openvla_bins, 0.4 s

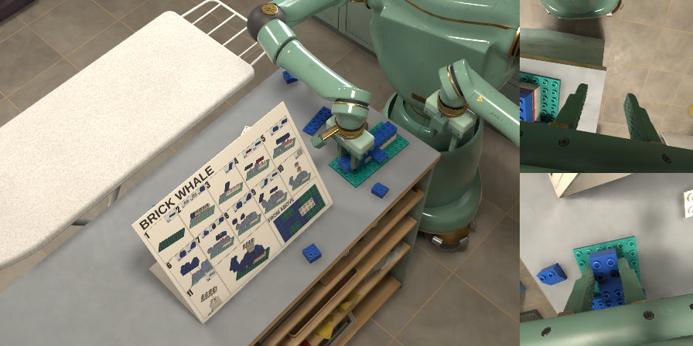R 214 -34 1541, 9 55 83, -66 -60 46, 30. L 438 -82 1526, 9 55 83, 65 60 -46, 48. Base. Camera 2179, -8 -55 -83

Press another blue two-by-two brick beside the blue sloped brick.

128 131 133 128 128 128 47 128 128 128 128 128 128 112 128 128 128
